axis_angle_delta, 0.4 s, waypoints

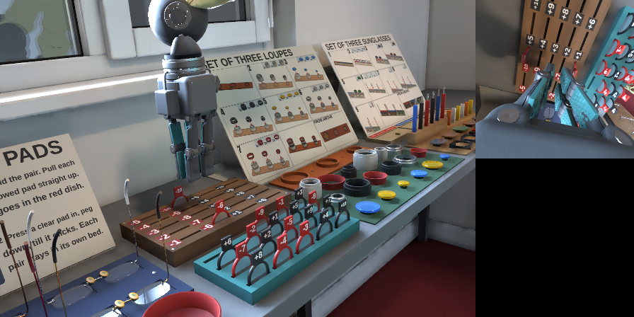R 674 22 87, 0 0 -100, -99 11 0, 13. Camera 198 463 294, 63 -72 -30, -77 -64 -8

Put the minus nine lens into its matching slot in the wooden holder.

position: -10.2 -0.2 -1.8; rotation: -0.67 0.02 0.75 0.5
